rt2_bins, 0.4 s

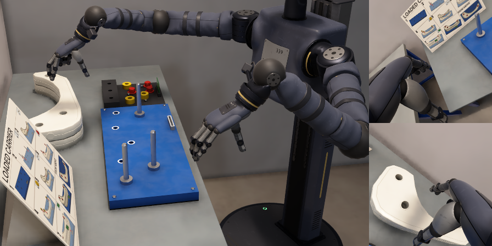R 695 -384 202, 0 0 -100, 95 -31 0, 96, tips 15 -12 123, 24 104 125, 6 106 125, -10 40 66, -22 39 59. L 579 355 257, 0 0 -100, -94 35 0, 96, tips 15 12 123, 21 -106 124, 4 -106 125, -13 -107 122, -28 -104 102. Base. Camera 1198 1229 903, -45 -76 -47, -86 51 1

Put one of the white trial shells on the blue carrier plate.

0 129 90 86 127 130 117 0 128 128 128 128 128 128 128 128 128 128 128 128 128 128 128 128 128 128 128 128 128 0 128 128 128 128 128 128 128 128 128 128 128 128 128 128 128 128 128 128
